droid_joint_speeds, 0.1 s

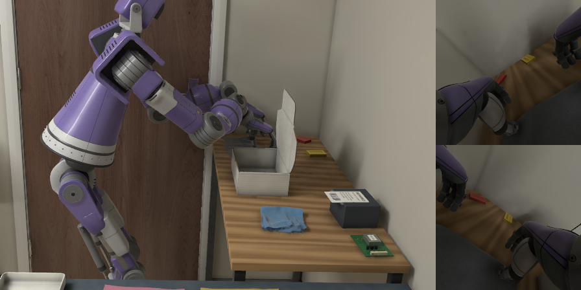R joints 69 2 -64 76 0 -81 70, 585 52 35, 15 -3 -99, 97 -17 16, 42, tips 15 18 124, 21 75 125, 4 75 125, -13 75 122. L joints 47 17 -8 87 19 -68 2, 612 220 38, 12 -1 -99, -99 11 -12, 42, tips 15 -19 125, 21 -75 126, 4 -75 125, -13 -76 121. Torso joints 475. Base. Camera -145 -1826 748, 26 91 -33, 96 -26 6

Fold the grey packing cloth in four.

[0.00, 0.08, 0.00, 0.21, 0.07, -0.02, -0.13, 0.56, 0.000, 0.000, 0.000, 0.000, 0.000, 0.000, 0.000, 0.000, 0.000, 0.000, 0.000, 0.000, -0.11, 0.02, 0.04, 0.32, -0.09, -0.20, 0.15, 0.57, 0.000, 0.000, 0.000, 0.000, 0.000, 0.000, 0.000, 0.000, 0.000, 0.000, 0.000, 0.000, 0.000, 0.000, 0.000, 0.00]
